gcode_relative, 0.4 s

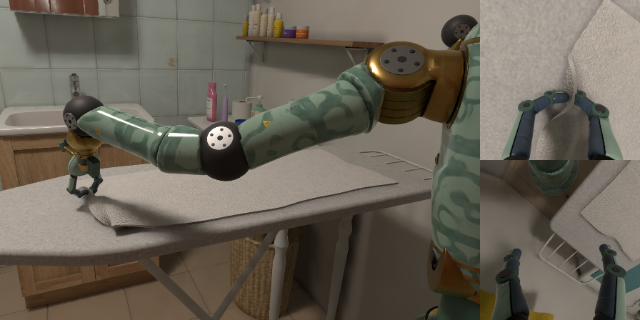R 352 45 1054, 0 0 -100, 0 100 0, 83, tips 0 -50 96, 0 49 97. L -56 684 895, 14 26 -96, 95 -29 6, 0, tips 0 15 99, 0 4 85. Camera -543 208 1195, 89 31 -33, 34 -94 5

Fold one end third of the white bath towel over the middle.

T1 G91 G1 X-0.1 Y-0.2 Z0.1
T2 G91 G1 X12.2 Y-8.3 Z14.0 A-2.1 B5.0 C-12.6 S0.0
